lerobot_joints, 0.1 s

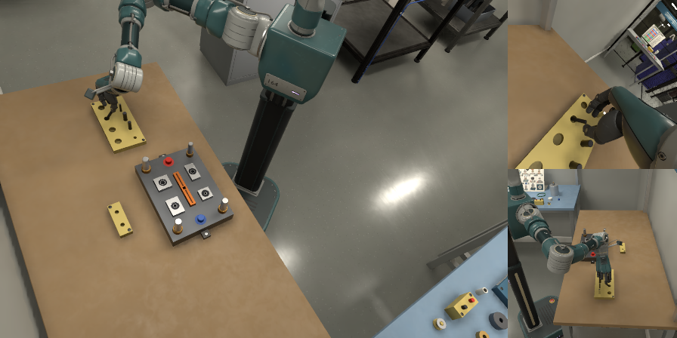R joints 106 95 -124 121 56 -105 142, 303 -483 76, 0 0 -100, -41 -91 0, 21, tips 15 29 124, 24 65 126, 6 65 126, -10 40 66, -21 39 60. Torso joints 734. Base. Camera 934 80 980, -58 -4 -81, -37 91 21
{"j1.pos": 105.9, "j2.pos": 95.2, "j3.pos": -124.2, "j4.pos": 121.4, "j5.pos": 56.4, "j6.pos": -104.7, "j7.pos": 142.1, "grip.pos": 22, "thumb_x.pos": 15.2, "thumb_y.pos": 28.6, "thumb_z.pos": 124.4, "index_x.pos": 23.9, "index_y.pos": 64.8, "index_z.pos": 125.9, "middle_x.pos": 6.2, "middle_y.pos": 64.8, "middle_z.pos": 125.7, "ring_x.pos": -10.0, "ring_y.pos": 40.2, "ring_z.pos": 66.4, "little_x.pos": -20.8, "little_y.pos": 39.1, "little_z.pos": 59.7, "t1.pos": 733.6, "forward.pos": 0.0, "left.pos": 0.0, "turn_left.pos": 0.0}

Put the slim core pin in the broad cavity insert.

{"j1.pos": 104.5, "j2.pos": 94.5, "j3.pos": -125.4, "j4.pos": 120.6, "j5.pos": 55.7, "j6.pos": -102.5, "j7.pos": 143.6, "grip.pos": 22, "thumb_x.pos": 15.3, "thumb_y.pos": 28.4, "thumb_z.pos": 124.5, "index_x.pos": 23.8, "index_y.pos": 64.7, "index_z.pos": 125.9, "middle_x.pos": 6.2, "middle_y.pos": 64.8, "middle_z.pos": 125.7, "ring_x.pos": -10.0, "ring_y.pos": 40.2, "ring_z.pos": 66.6, "little_x.pos": -21.2, "little_y.pos": 39.1, "little_z.pos": 59.7, "t1.pos": 733.6, "forward.pos": 0.0, "left.pos": 0.0, "turn_left.pos": 0.0}
